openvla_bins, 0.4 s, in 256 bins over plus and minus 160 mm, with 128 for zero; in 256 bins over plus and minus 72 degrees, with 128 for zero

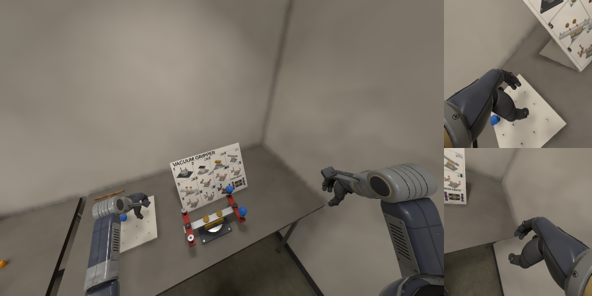R 366 161 503, 0 79 61, 33 -58 75, 44, tips 15 18 124, 24 76 125, 6 76 125, -10 40 66, -22 39 59. L -380 297 714, 0 79 61, 15 61 -78, 56, tips 15 -11 124, 23 -82 126, 6 -82 126, -10 -40 66, -21 -39 59. Base. Camera 802, 0 -79 -61

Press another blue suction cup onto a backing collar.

128 128 128 128 128 128 117 128 128 128 128 128 128 128 128 128 128 128 128 128 128 128 57 138 142 128 128 128 149 128 128 128 128 128 128 128 128 128 128 128 128 128 128 128 128 128 128
